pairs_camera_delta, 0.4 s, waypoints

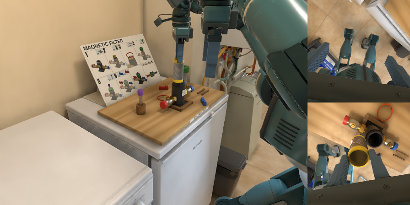R 98 -172 845, 0 90 44, -3 -44 90, 40. L 126 -90 496, 0 89 45, 16 -45 88, 110. Base. Camera 474, 0 -89 -45

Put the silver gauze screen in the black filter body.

R: position x=+16 y=-20 z=+39 rotation rx=+0.2 ry=+16.0 rz=+7.6 grip=-6 | L: position x=+0 y=+0 z=+0 | base forward=+0 left=+0 turn_left=+0.0
